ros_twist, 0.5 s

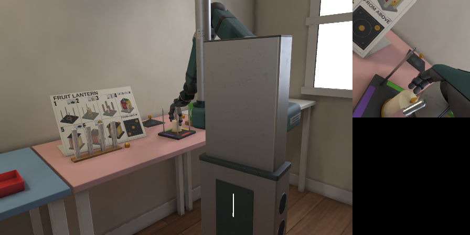R 206 552 74, 2 8 -100, 29 95 9, 65, tips 15 7 124, 21 87 126, 4 86 125. Base. Camera -836 -368 437, 73 64 -24, 65 -76 -4

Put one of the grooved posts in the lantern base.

twist: {linear: {x: -0.007, y: 0.005, z: 0.199}, angular: {x: -0.01, y: 0.00, z: 0.02}}
gripper: {position: 0.064}
thumb: {thumb_x: 0.000, thumb_y: 0.000, thumb_z: 0.000}
index: {index_x: 0.000, index_y: 0.000, index_z: 0.000}
middle: {middle_x: 0.000, middle_y: 0.000, middle_z: 0.000}
cmd_vel: {linear: {x: 0.000, y: 0.000}, angular: {z: 0.000}}
